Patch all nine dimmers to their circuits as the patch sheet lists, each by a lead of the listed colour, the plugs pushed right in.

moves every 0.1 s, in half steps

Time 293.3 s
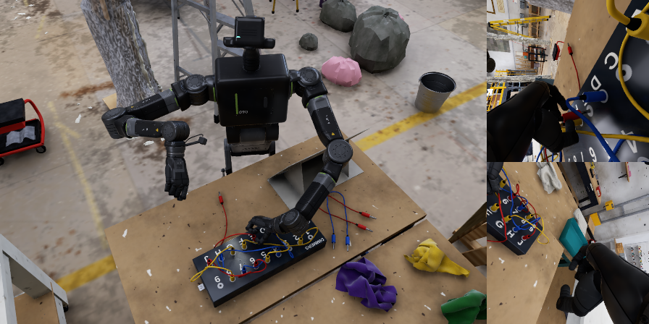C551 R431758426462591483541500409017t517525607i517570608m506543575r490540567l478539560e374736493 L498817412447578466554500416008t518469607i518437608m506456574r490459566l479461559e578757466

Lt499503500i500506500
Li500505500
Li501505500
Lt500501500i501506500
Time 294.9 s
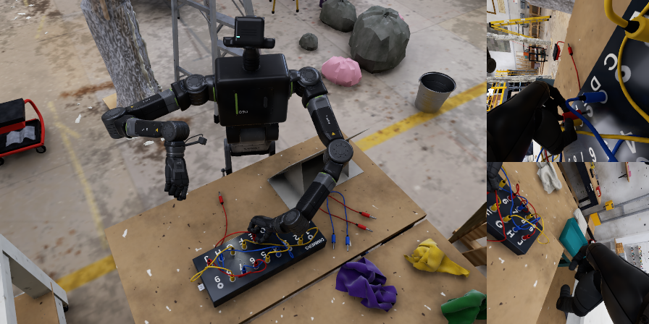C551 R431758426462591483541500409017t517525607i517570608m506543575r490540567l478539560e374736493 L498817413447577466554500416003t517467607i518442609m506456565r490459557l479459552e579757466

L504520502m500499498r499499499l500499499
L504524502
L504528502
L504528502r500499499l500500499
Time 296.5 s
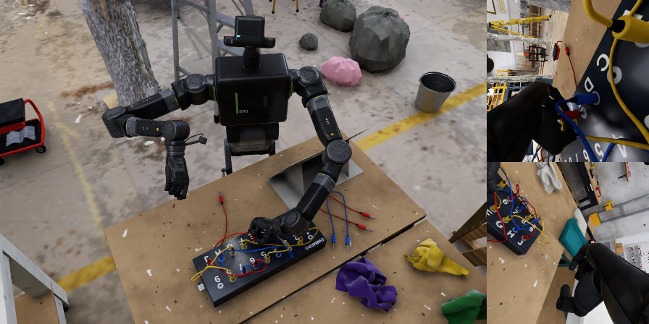C551 R431758426462591482541500409017t517525607i517570608m506543575r490540567l478539560e374736493 L498820413446577466554500416003t516466605i518441609m506455563r490457556l478458551e578759466

L506524499
L506526497
L504524498
L502522498
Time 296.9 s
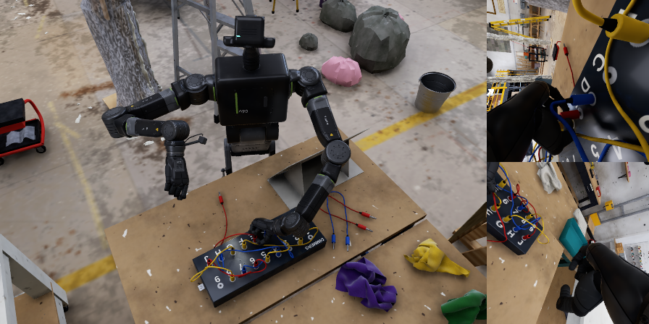C551 R431758427462591482541500409017t517525607i517570608m506543575r490540567l478539560e374736493 L499822413447577466554500416003t516466606i518441609m506455563r490457556l478458551e577760466

hold
hold
hold
L502520496
L504522496
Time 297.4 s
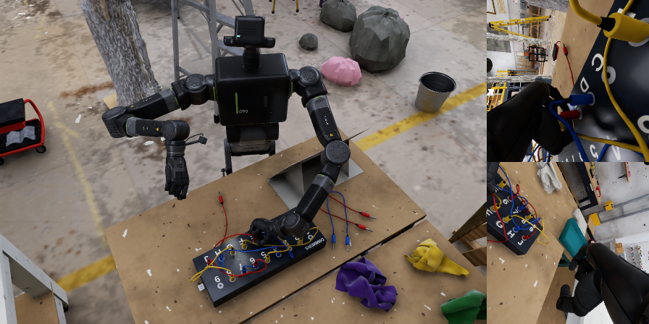C551 R431758427462591482541500409017t517525607i517570608m506543575r490540567l478539560e374736493 L499822413446577466554501416003t516466605i518441609m506455563r490457556l478458551e577760466

L504524496
L504526498
L504524498
L504526498
hold
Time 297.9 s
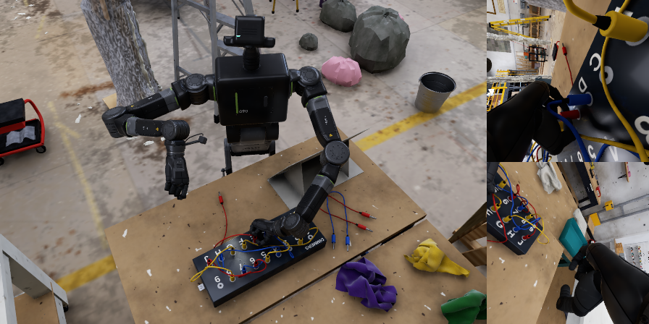C551 R431758427462591482541500409017t517525607i517570608m506543575r490540567l478539560e374736493 L499823413446577466554500416003t516466605i518441609m506455563r490457556l478458551e576761466

hold
L502514498i504520488
L502506500t503490495i503514491m500500502r500501502l500501501
L502500502t502500499i501501496m500501506r500501503l501502505
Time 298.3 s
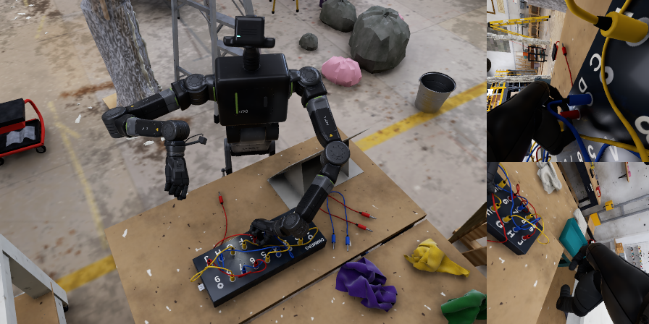C551 R431758426462591482541500409017t517525607i517570608m506543575r490540567l478539560e374736493 L499823413447578466554500416003t516466605i518441609m506455564r490458557l478459551e576761466

R504500500500498500500 L504492504t501507502i499491498m500503509r500502508l501502508
R509512509500484500500 L515472512t501509501i499490499r500501506
R514526519502468500500 L528446521500498500500t500510501i498490500m500499508r500501505e555466506
R517532526502460498500 L535422526502486500500t500504500i499496500r500500504l500500502e578450512
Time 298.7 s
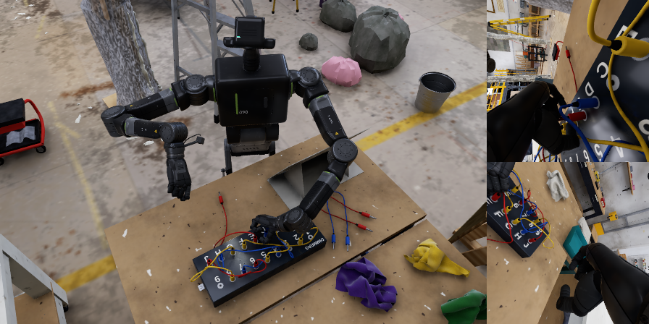C551 R432762428464591478553501415017t517525607i517570608m506543575r490540567l478539560e372736496 L502816415448578465556500417017t517476606i517430607m507457574r490460564l479461559e583757467

R519534528502458496500 L537408526504474498500m500499502e584442519
R521536526504458496500 L539404524506468497500t500499500i500501500e581438524
R519538524504460496500 L545408521508464499500e575436528
R519542524505460493500 L554418520508462499500
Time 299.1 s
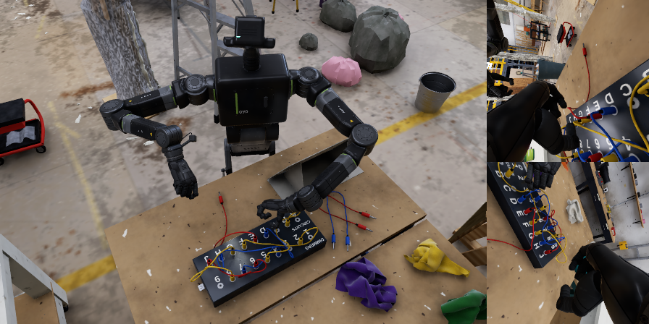C551 R436770432474592471575500434017t517525607i517570608m506543575r490540567l478539560e368737505 L511798420458580457574502432017t517476606i517431607m507457575r490459566l478461560e600745472

R519542526507460493500 L567426521508462499500
R521542526507460493500 L577436522508462499500
R521542526510460495500 L585444523508462497500
R523546528512460495500 L589450523508462497500e565452565
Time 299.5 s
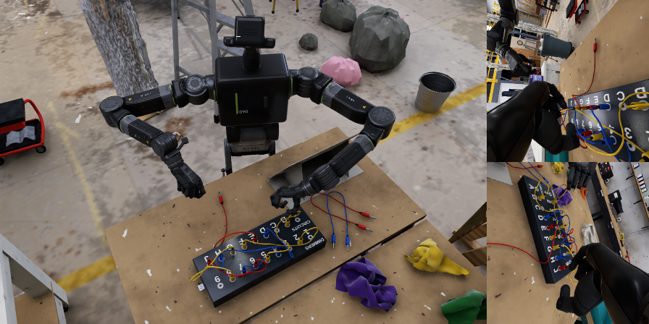C551 R441779437486595472591500458017t517525607i517570608m506543575r490540567l478539560e367737510 L527785424472583452589503455017t517475606i517431607m507457575r490459566l478461560e615734483

R523548530514462495500e500502498 L589452521508462497500e560452568
R523548530515464494500e505514489 L589454521508462497500e552458571
R523550530519464494500 L589454521508462497500e548470573
R523552532522464496500 L589452521508462497500e544476576
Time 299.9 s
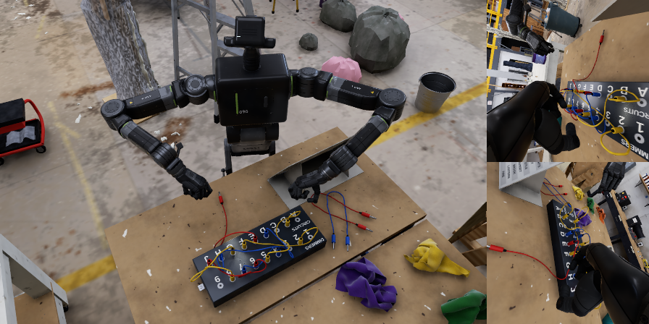C551 R446790443497598481598500483017t517525607i517570608m506543575r490540567l478539560e367740508 L545776428487586450598504481017t517475606i517431607m507457575r490459566l478461560e626726498

R523554530524466497500 L589454521508462497500e536478573
R525556531526468497500 L591454521508462497500e532484573
R525558531528470499500 L589454521508462497500e528492571
R525556531530472501500 L589452521508462497500e523494570
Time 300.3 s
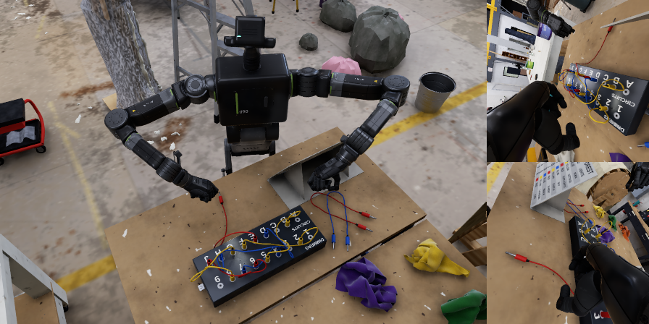C551 R451801450500600499600500505017t517525607i517570608m506543575r490540567l478539560e371745501 L564767432501588453600503508017t517475606i517431607m507457575r490459566l478461560e633723513

R525558531534476502500 L589454521508462497500
R525558531535480504500 L586454519508464497500
R525558531537482506500 L578458518508468497500
R525558531537484508500 L551472511504480498500
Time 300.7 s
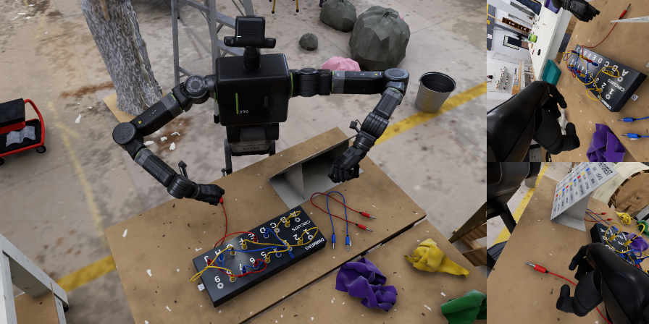C551 R456813458496597524598500519017t517525607i517570608m506543575r490540567l478539560e378754491 L581759436513591460595501531017t517475606i517431607m507457575r490459566l478461560e637724525

R525558530539488508500
R523556528537492508500
R523558530535494508500
R528568537523496508500 L498498500500500500500
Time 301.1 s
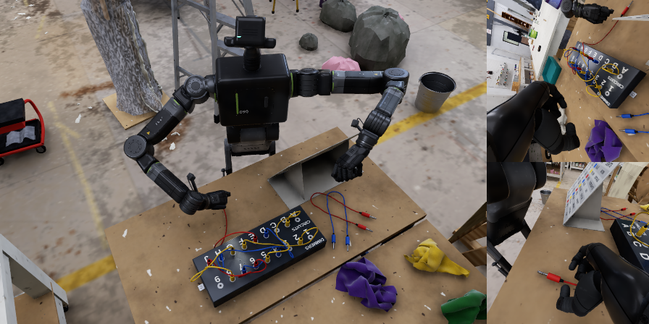C551 R461825465488587547597500525017t517525607i517570608m506543575r490540567l478539560e388763483 L582758436514591460595500532017t517475606i517431607m507457575r490459566l478461560e637724527

R530574541
R521552530e514522501
hold
hold
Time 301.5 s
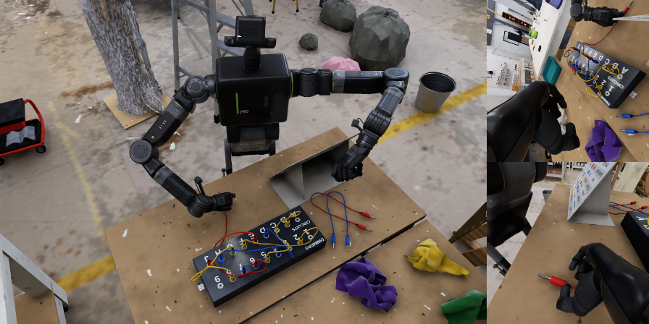C551 R465834469487586548597501525017t517525607i517570608m506543575r490540567l478539560e392768482 L582758436513591460595500532017t517475606i517431607m507457575r490459566l478461560e637724527

R498498500500500498500
hold
hold
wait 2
L496498500
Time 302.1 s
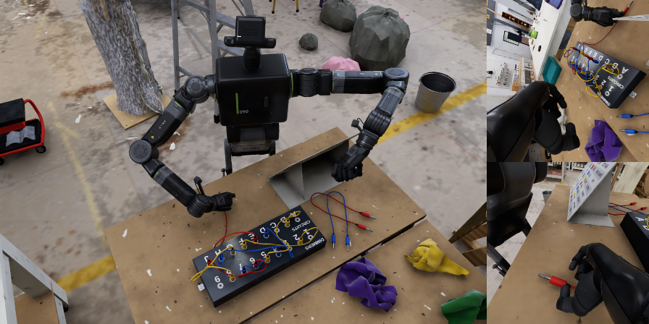C551 R464834469487587548597500525017t517525607i517570608m506543575r490540567l478539560e392768482 L582758436513591460595500532017t517475606i517431607m507457575r490459566l478461560e637724527

L494498501
hold
hold
hold
R499518510
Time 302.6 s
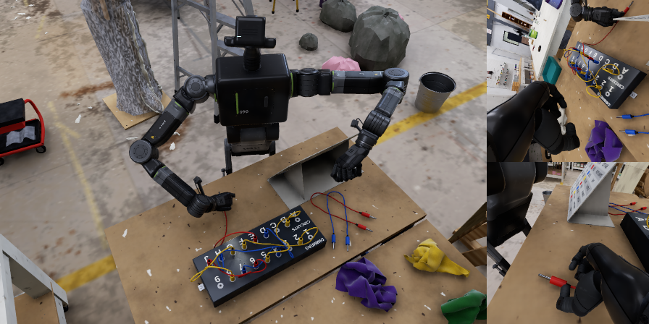C551 R464834469487587548597500525017t517525607i517570608m506543575r490540567l478539560e392768482 L582758436513591460595500532017t517475606i517431607m507457575r490459566l478461560e637724527

R498538518500502500500
R498544516
R497534506
R498520502
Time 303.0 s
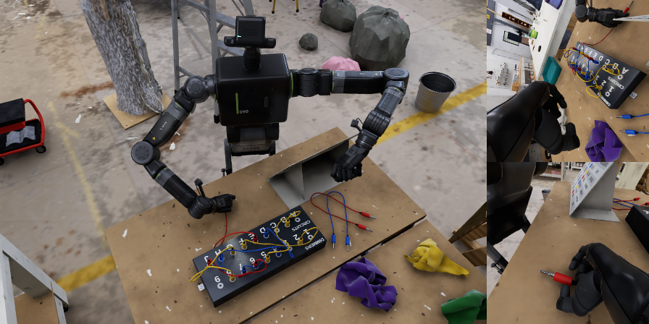C551 R464841472488586549597500525017t517525607i517570608m506543575r490540567l478539560e393771484 L582758436513591460595500532017t517475606i517431607m507457575r490459566l478461560e637724527

hold
hold
hold
Rt501505499i501495500
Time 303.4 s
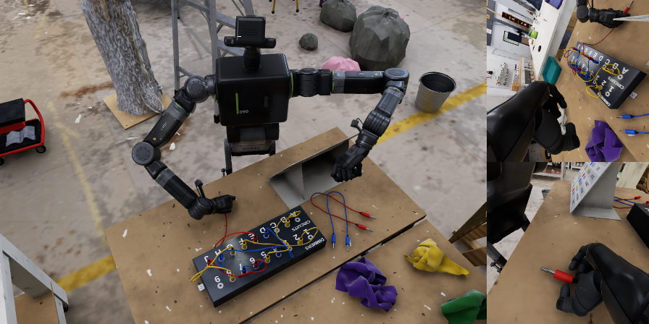C551 R464842472488586549597500525017t517525607i517570608m506543575r490540566l478539560e393772484 L582758436513591460595500532017t517475606i517431607m507457575r490459566l478461560e637724527

hold
Rt501504500i501495500
Ri500495500
Ri500495500
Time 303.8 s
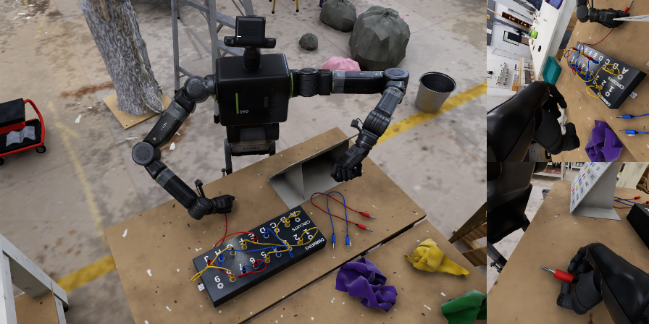C551 R464842472488587549597500525009t518530606i518564608m506543575r490540567l478539560e393772484 L582758436513591460595500532017t517475606i517431607m507457575r490459566l478461560e637724527

Rt500502500i500495500
Rt500503500i501495500
Rt500504500i501495500
Rt500502498i500497498r500500499
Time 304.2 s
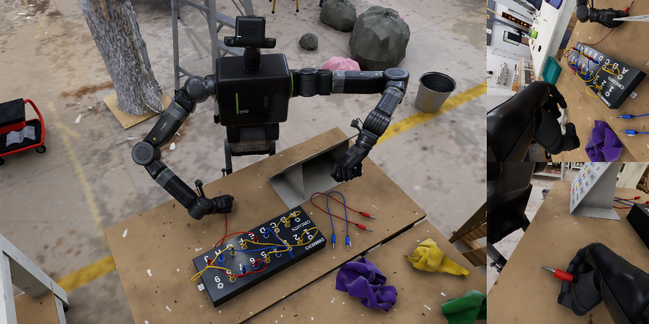C551 R464842472488587549597500525005t518532607i518559609m506543574r490540567l478539560e393772484 L582758436513591460595500532017t517475606i517431607m507457575r490459566l478461560e637724527

Rt501510495i502490494m500500497r500500497l501501498
Rt502516491i503484490
Rt502518491i503483490m501500497r500500497l501501497
Rm501500497r500500497
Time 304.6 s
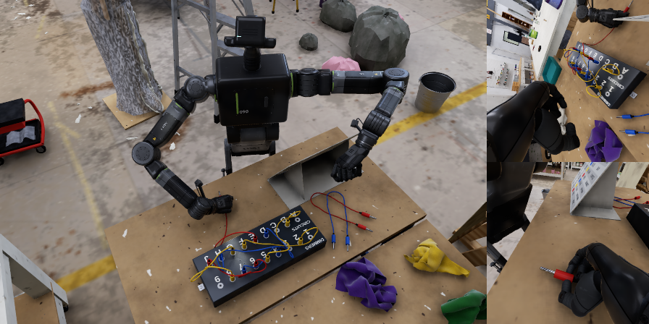C551 R464842472488587549597500525002t518533606i519558608m506543571r490541564l479540557e393772484 L582758436513591460595500532017t517475606i517431607m507457575r490459566l478461560e637724527

Rm500500497r500500497l501500498
Rm500500497r500500497l500500498
Rt502517490m500500497r500500497l500500498
hold
R500494500498502500500i503483489m500500497r500501497l500501498
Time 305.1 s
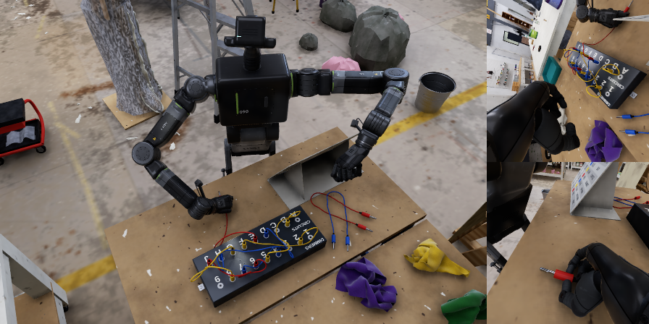C551 R464842472488587549597500525002t517534606i519558608m507543567r490540559l479540554e393772484 L582758436513591460595500532017t517475606i517431607m507457575r490459566l478461560e637724527

R500472500496504500500
R498446500492506499500
R498418498483514496500m500501498r500501498l500501498
R498404496475520495500e439440533
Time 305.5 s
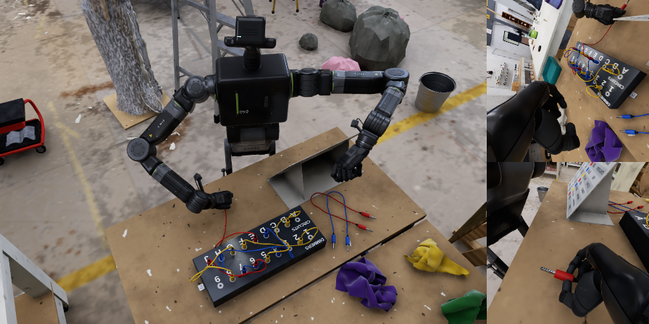C551 R464833471491590544598500520002t517534606i518558608m507544564r490541557l478541552e388767487 L582758436513591460595500532017t517475606i517431607m507457575r490459566l478461560e637724527

R496398484469524495500e443434532
R495402470470524497500
R495412450470524497500
R495420434470524499500
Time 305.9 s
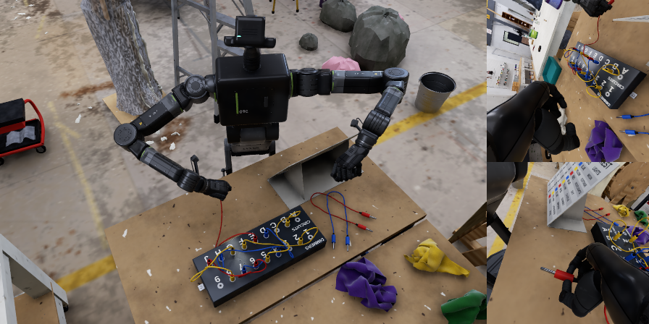C551 R464814465499597524600501503002t517534606i518558608m506544563r490542556l478542551e378755492 L582758436513591460595500532017t517475606i517431607m507457575r490459566l478461560e637724527

R494428422470524501500
R491436416470526501500
R491446411470526503500
R492452408468524505500
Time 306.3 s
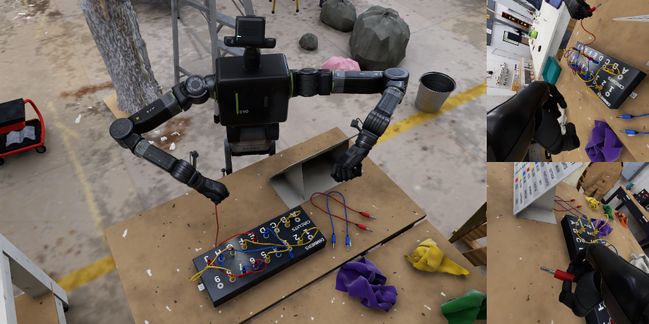C551 R463801447500600503599500485002t517534606i518558608m506544563r490542556l478542551e376750492 L582758436513591460595500532017t517475606i517431607m507457575r490459566l478461560e637724527

R492460404468524505500
R494468402469524507500e513490474
R493476396469524509500e521494468
R495482396469524511500e526500463
